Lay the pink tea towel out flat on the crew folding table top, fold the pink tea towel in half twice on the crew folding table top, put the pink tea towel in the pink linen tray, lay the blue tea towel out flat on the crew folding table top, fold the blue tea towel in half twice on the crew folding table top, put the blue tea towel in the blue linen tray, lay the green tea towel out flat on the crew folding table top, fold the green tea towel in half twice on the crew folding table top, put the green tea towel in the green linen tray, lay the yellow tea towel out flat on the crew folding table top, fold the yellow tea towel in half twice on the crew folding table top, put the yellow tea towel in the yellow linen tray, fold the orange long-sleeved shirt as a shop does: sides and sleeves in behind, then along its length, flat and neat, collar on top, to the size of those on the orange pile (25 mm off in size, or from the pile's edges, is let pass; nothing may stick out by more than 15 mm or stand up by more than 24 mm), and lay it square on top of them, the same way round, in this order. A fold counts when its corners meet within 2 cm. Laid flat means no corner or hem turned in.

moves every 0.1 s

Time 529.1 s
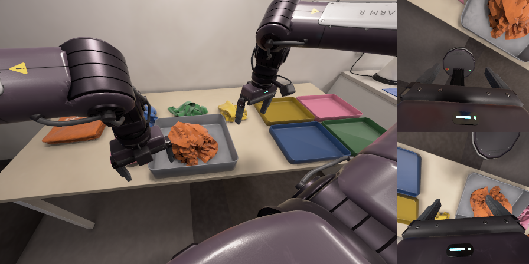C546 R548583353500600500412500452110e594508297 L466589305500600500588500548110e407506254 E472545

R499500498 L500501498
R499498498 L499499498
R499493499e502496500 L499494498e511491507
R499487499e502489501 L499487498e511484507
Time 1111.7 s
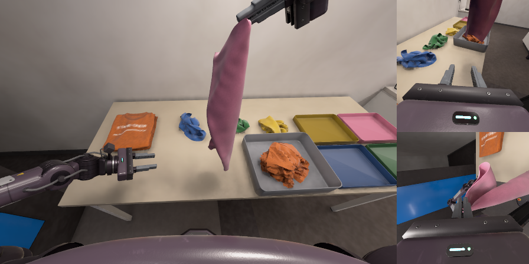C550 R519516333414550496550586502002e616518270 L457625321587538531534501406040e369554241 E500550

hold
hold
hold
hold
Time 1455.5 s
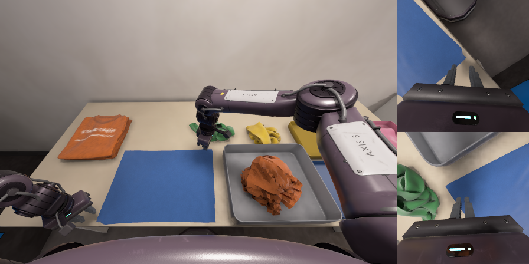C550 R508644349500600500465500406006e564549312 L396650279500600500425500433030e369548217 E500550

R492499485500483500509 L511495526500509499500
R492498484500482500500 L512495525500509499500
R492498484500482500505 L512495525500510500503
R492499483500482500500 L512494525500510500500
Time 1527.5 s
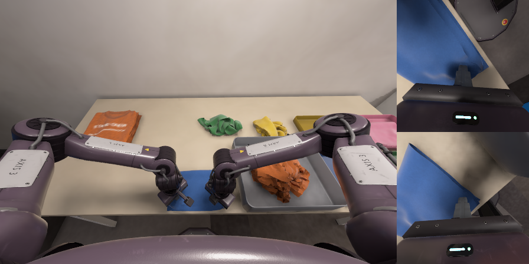C550 R519667295500600501572500431000e582566305 L474667298500600500431500428000e405566302 E500550

R499491498 L498492500
L498493500500501500500
R499498498
hold
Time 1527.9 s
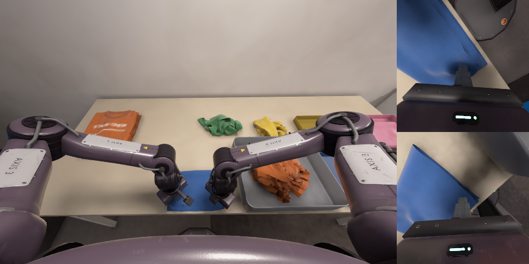C550 R519664295500600501572500430000e582564305 L474664298500600500430500428000e405565302 E500550

hold
R499502499 L497502498500498499500
R500503498 L495503495500496499500
R501503496 L494503493500494500500
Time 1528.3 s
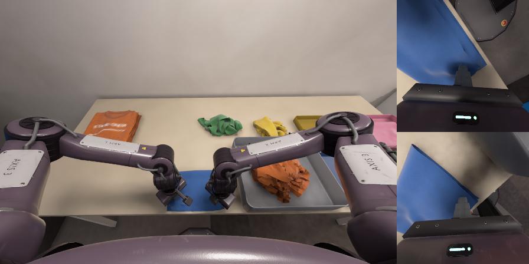C550 R519665294500600501572500430000e582565305 L473664297501600500432501426000e403565301 E500550

R502503495 L493503492500493500500
R502503495 L492503491500495500500
R502502495 L492503492500497500500
R502502495 L493503493
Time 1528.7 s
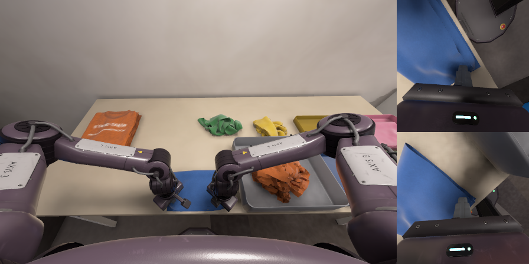C550 R521665293500600501572500430000e583565305 L471665294500600500438500421000e401566299 E500550

R502502495 L493503493
R502501495 L493502492
R502501496 L494502492
R502502496 L495503493
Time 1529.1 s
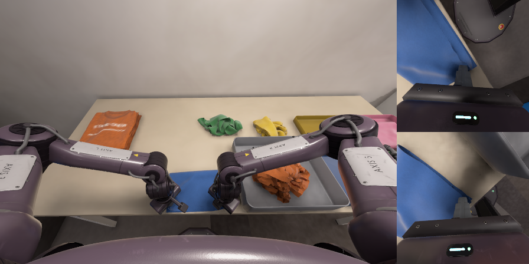C550 R522666291500600501572500430000e585565304 L469666291500600500438500421000e399567298 E500550

R501503496 L495504494
R501503496 L495504494
R502503497 L495503495
R501502497 L496503495
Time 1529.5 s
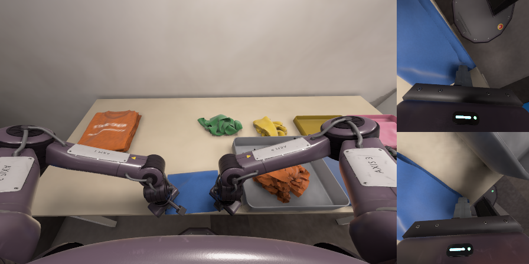C550 R523667290500600501572500430000e586566303 L467666289500600500438501421000e397567297 E500550

R501502497 L496503496
L497503497
hold
hold
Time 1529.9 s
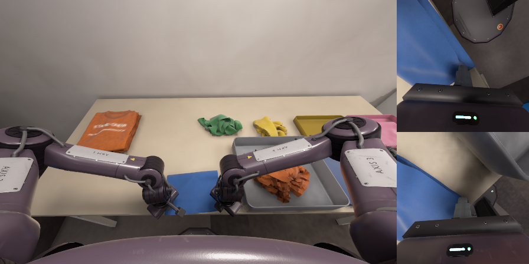C550 R524667289500600501572501430000e586566303 L467667288501600500438501421000e397567296 E500550

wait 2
R500499499 L497500499
R501495498 L496496499
R502489498 L494490498e506491507
R502483498e515484495 L494484497e504487506
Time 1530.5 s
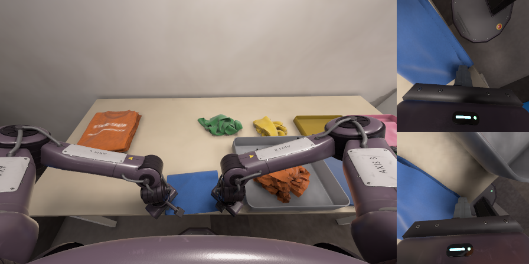C550 R525664289500600501572500430000e588564303 L466664287500600500438500421000e396565296 E500550

R503480497e516481495 L493481498
R503479497 L492480498
R503480497 L492480497
R503481498 L493481499
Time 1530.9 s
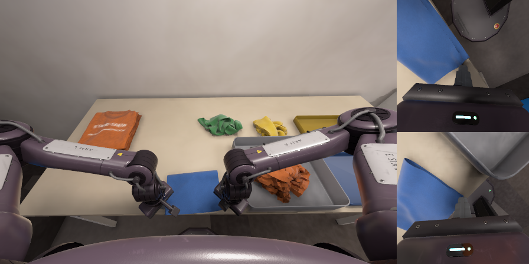C550 R527655288500600501572501430000e590558303 L463655287501600500439501421000e392560294 E500550

R502487498 L495488499
R501493499 L496494500
R499497499 L497498500
hold
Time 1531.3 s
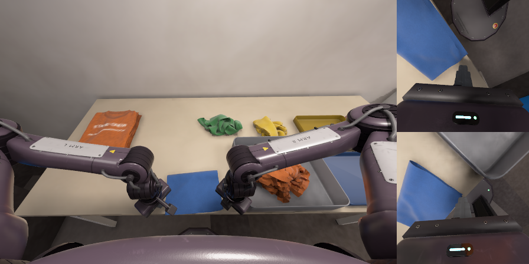C550 R528651288500600501572500430000e591556302 L462650287500600500438500421000e390558293 E500550

hold
hold
R498503499 L499504499
R497506499500500501517 L500507499501501499517
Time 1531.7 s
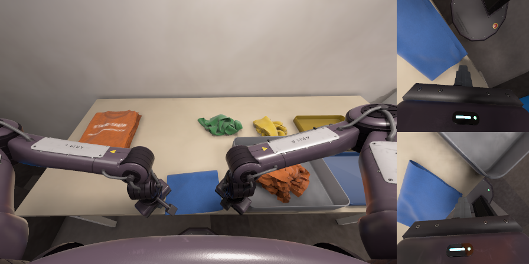C550 R527651288500600501572500430000e591556302 L462651286500600500438501421000e390558293 E500550

R495511499501499502500 L502512497
R493516499503499502532 L504517495502500499532
R492519500504499503500 L505520495503500498500
R491520500503499503540 L505521495502501498528
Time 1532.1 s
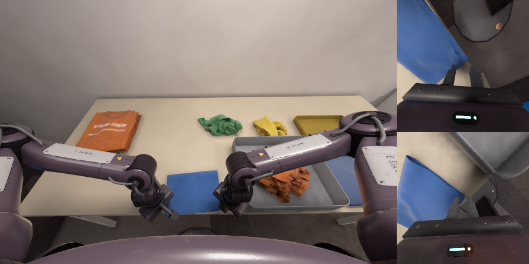C550 R525658288496600504573506432026e591560301 L464658285502600503438504422039e392562293 E500550

R491519500503499503528 L505520495502501498500
R492517500503499503500 L504519495502501498500e513509508
R495514499 L501516497
R497512499501499501500 L500512499501500499500
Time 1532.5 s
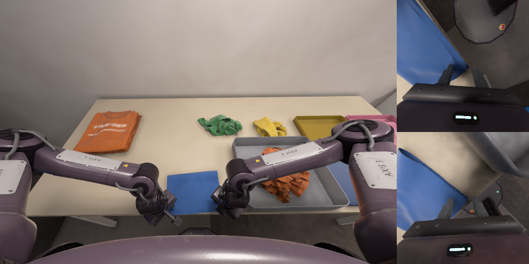C550 R523665288493599507573510433047e591566301 L466665284504600505437507423047e394567294 E500550

R498510499 L499510499
R499507499 L498508499
R498505499 L498506499
L498505500
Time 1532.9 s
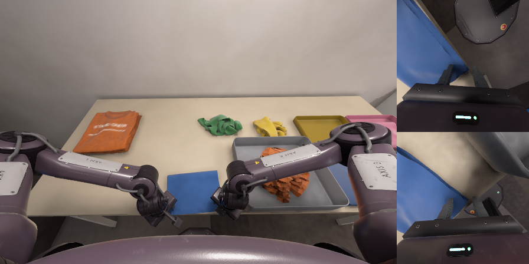C550 R522668289492599508574511433047e591568300 L467668284505600506437508423047e394568294 E500550

R498504500
hold
hold
R498504500500500500494 L498505500499500500494
hold
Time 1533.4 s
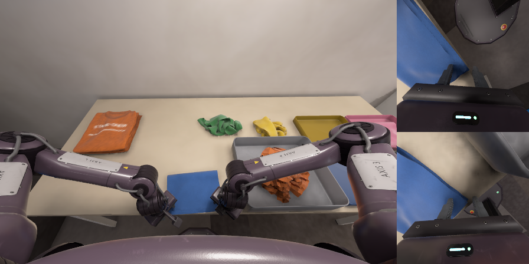C550 R522668289493599507574510433047e591568301 L467668284505600506437508423047e393568293 E500550

hold
R498503499501500501504 L498505499500500501504
L497505498499500501514
hold
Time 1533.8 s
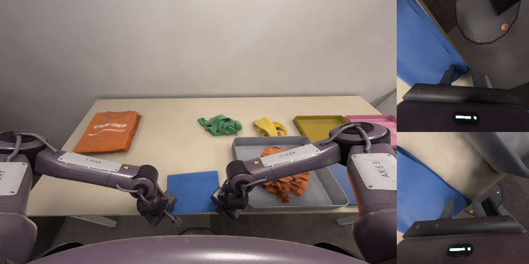C550 R522668289492599507574511434041e591568300 L467668284505600507437508423041e393568293 E500550

R498503500500501500494 L497505498499500500493
R497504501 L498504500500500501488
R496504502500500500488 L499504501499500501475
L500504502
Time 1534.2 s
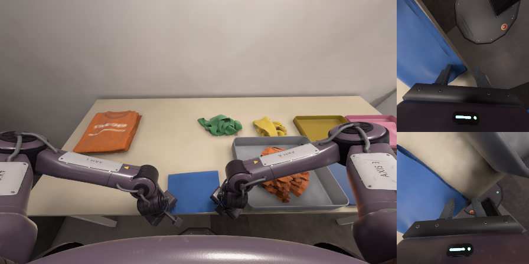C550 R522668289493600507574510433041e590568301 L467668284505600507437508423055e394568294 E500550

R495503503500500501491 L499505502499500500472
R496503502 L498505500
R497504501500500500493 L497505500499500501490
R497504501 L497505500499500501492
